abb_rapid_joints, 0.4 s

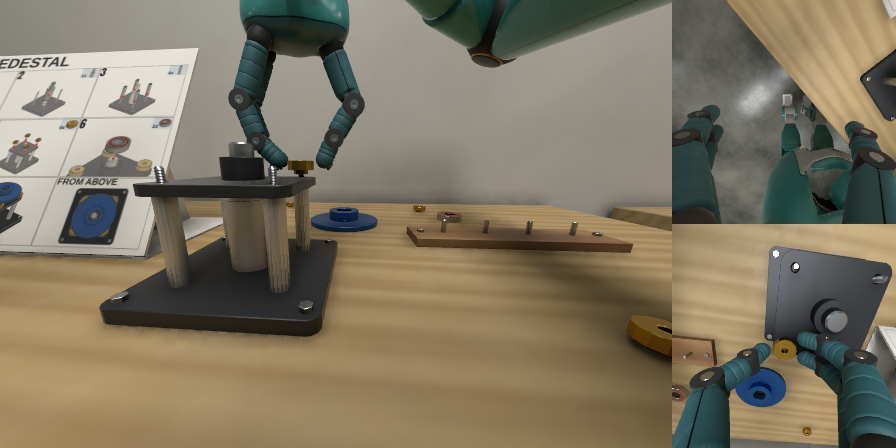R joints 105 76 -53 130 -70 100 -153, 368 -183 114, 0 0 -100, 57 82 0, 28, tips 0 -23 146, 12 22 146, -12 22 146. L joints 120 72 -54 129 -58 102 1, 330 150 179, 0 0 -100, 0 -100 0, 126, tips 0 75 145, 12 -74 147, -12 -74 147. Torso joints 405. Base. Camera 170 -60 102, 74 -62 -26, -65 -76 0
T_ROB_R: MoveAbsJ [105.1,75.9,-52.7,130.0,-69.8,100.0,-153.2], vmax, fine, tool0;
T_ROB_R: g_MoveTo 27.8;
T_ROB_R: Set_thumb [0.0,-23.2,145.7];
T_ROB_R: Set_index [11.5,21.7,146.3];
T_ROB_R: Set_middle [-11.5,21.7,146.2];
T_ROB_L: MoveAbsJ [120.3,72.1,-54.5,129.2,-57.6,102.0,0.8], vmax, fine, tool0;
T_ROB_L: g_MoveTo 126.1;
T_ROB_L: Set_thumb [0.0,75.1,145.4];
T_ROB_L: Set_index [11.5,-74.1,146.5];
T_ROB_L: Set_middle [-11.5,-74.1,146.5];
Set_torso [405.3];
Set_base [0.0,0.0,0.0];

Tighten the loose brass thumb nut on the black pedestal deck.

T_ROB_R: MoveAbsJ [103.6,75.5,-51.7,130.0,-70.5,100.4,-165.0], vmax, fine, tool0;
T_ROB_R: g_MoveTo 27.9;
T_ROB_R: Set_thumb [0.0,-22.4,145.7];
T_ROB_R: Set_index [11.5,21.4,146.2];
T_ROB_R: Set_middle [-11.5,21.3,146.1];
T_ROB_L: MoveAbsJ [120.1,72.1,-54.6,129.3,-57.8,101.8,0.7], vmax, fine, tool0;
Set_base [0.1,0.2,0.0];
